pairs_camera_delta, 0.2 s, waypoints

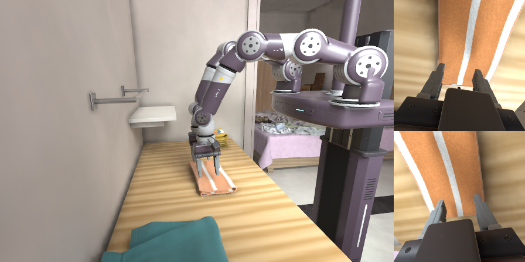R 20 123 961, 9 96 28, -99 12 -12, 56. L 45 161 817, 8 96 25, 98 -12 13, 56. Base. Camera 1212, -3 -96 -26

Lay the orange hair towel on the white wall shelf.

R: position x=+16 y=-2 z=+2 rotation rx=-0.2 ry=-0.2 rz=+0.6 | L: position x=+15 y=-1 z=+2 rotation rx=+0.3 ry=-0.2 rz=+0.5 | base forward=+0 left=+0 turn_left=+0.0
